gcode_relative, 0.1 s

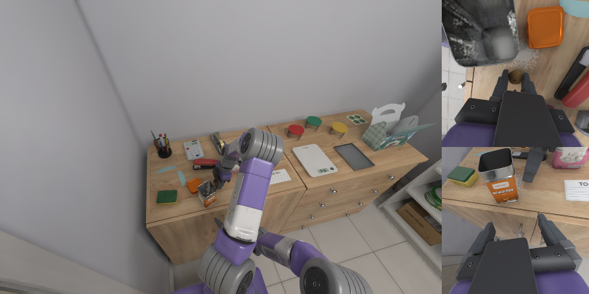R 103 418 38, -29 76 -58, 93 36 0, 94. L 102 581 39, -28 -2 -96, -6 100 0, 30. Camera -10 78 850, 17 67 -73, 97 -25 0

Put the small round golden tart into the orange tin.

T2 G91 G1 X0.7 Y-1.4 Z15.3 A-0.7 B-0.8 C-3.7 S26.4
